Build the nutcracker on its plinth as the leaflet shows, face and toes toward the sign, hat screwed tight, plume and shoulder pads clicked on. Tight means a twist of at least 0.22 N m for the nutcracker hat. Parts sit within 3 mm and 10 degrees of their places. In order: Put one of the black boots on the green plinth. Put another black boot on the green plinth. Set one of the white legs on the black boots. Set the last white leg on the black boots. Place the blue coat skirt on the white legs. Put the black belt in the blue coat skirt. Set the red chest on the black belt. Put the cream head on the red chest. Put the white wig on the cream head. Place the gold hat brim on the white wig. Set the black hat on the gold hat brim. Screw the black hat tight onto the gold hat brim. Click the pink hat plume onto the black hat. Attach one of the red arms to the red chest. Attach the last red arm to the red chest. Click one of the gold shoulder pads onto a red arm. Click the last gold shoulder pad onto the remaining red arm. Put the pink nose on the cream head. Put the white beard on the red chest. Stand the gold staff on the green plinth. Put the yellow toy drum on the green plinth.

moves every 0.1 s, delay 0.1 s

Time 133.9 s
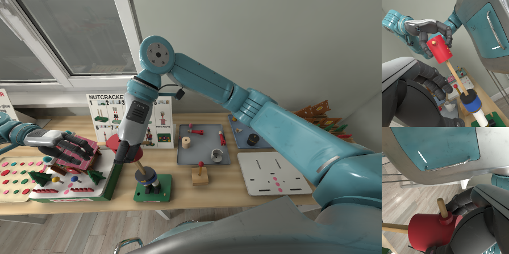C548 R461570294445584498504500400044t515516624i524575625m507574625e545559321 L417591299555582482416554491043t515482624i524424626m507424626e376563239 E484548

hold
R500509500e505502500
R501520500
R501529500
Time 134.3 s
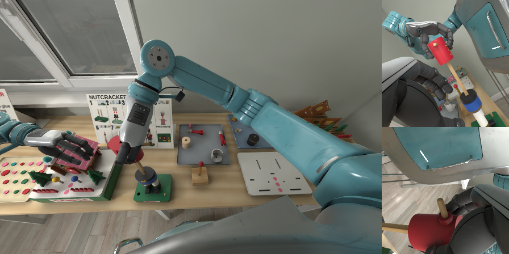C548 R461572295445584498504500400044t515516624i524575625m507574625e546560321 L417591299555582482416554491043t515482624i524424626m507424626e376563239 E484548

R501535500
R501538500
R500537500
R500535500
